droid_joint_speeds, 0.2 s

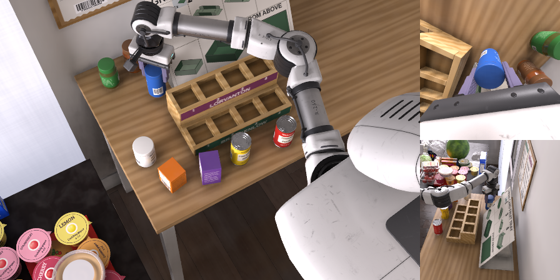R joints 30 99 -90 76 -81 92 -79, 839 86 923, 0 0 -100, 82 57 0, 52. Torso joints 586. Base. Camera 71 437 2067, 39 -27 -88, -57 -82 0

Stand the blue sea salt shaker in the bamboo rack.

[-0.03, 0.21, 0.13, -0.10, 0.16, 0.19, 0.25, 0.58, 0.000, 0.000, 0.000, 0.00]
